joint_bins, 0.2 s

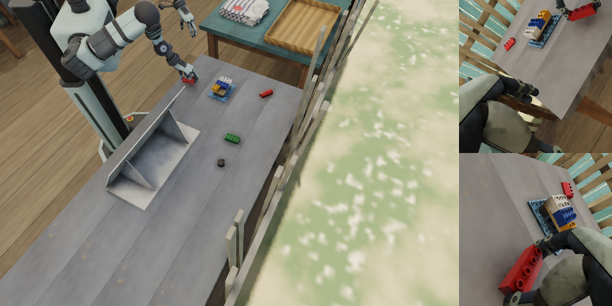R joints 118 -11 54 117 68 18 47, 421 -9 43, 0 0 -100, 98 -20 0, 58, tips 13 6 105, 20 78 107, 6 76 105, -8 34 51. L joints 144 5 -37 126 -54 -6 -64, 418 260 126, 0 0 -100, -71 71 0, 78, tips 13 6 104, 20 -84 106, 5 -85 105, -8 -34 55. Torso joints 632. Base. Camera 571 -1001 945, 3 52 -86, 100 -5 1

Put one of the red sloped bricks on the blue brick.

140 127 140 128 141 102 148 136 128 128 128 128 128 128 128 128 128 128 128 127 128 128 128 128 128 128 128 250 128 128 128 128 128 128 128 128 128 128 128 128 128 128 128 128
